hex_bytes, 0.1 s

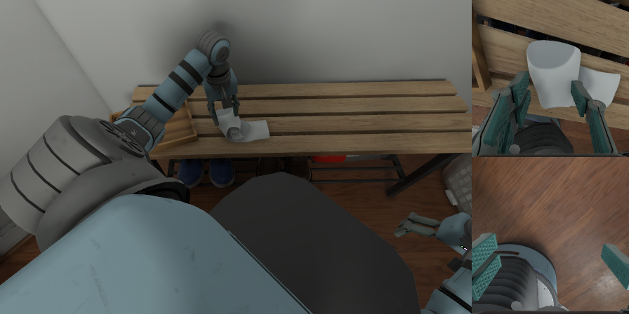R 445 589 90, 0 100 0, 72 0 -69, 120. L -37 554 475, 7 100 4, 95 -8 29, 54. Camera 1079, -1 86 50, 100 1 0

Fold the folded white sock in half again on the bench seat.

80080080080080080000081289E79F7E280F84D6F3
